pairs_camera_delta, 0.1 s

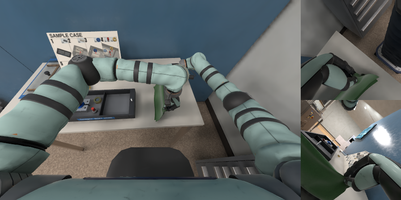R 75 -148 620, -53 46 71, -85 -32 -43, 0, tips 13 36 103, 18 45 105, 3 44 104. L 74 42 498, -53 47 71, -85 -29 -45, 0, tips 12 -38 102, 17 -49 105, 4 -47 104. Base. Head 0 52. Camera 1396, 0 -55 -84

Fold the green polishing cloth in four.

R: position x=+13 y=+5 z=+7 rotation rx=-0.1 ry=-1.7 rz=+1.1 thumb thumb_x=+2 thumb_y=+14 thumb_z=-6 index index_x=-1 index_y=-11 index_z=-5 middle middle_x=+1 middle_y=-3 middle_z=-1 | L: position x=+13 y=+5 z=+6 rotation rx=-0.1 ry=-1.7 rz=+1.1 thumb thumb_x=+2 thumb_y=-13 thumb_z=-6 index index_x=-1 index_y=+13 index_z=-5 middle middle_x=+0 middle_y=+4 middle_z=-2 | base forward=+0 left=+0 turn_left=+0.0
